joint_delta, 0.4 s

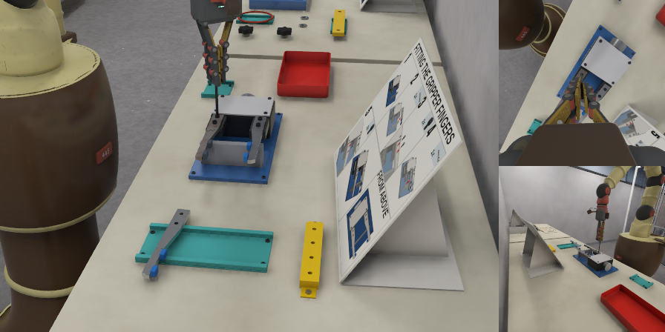R joints -8 -6 39 106 2 42 -132, 458 65 170, -3 2 -100, 66 75 -1, 4. Torso joints 254. Base. Camera 984 -1097 691, -32 80 -50, 93 36 -1

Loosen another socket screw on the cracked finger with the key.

R496502502499493496369496 B500500500
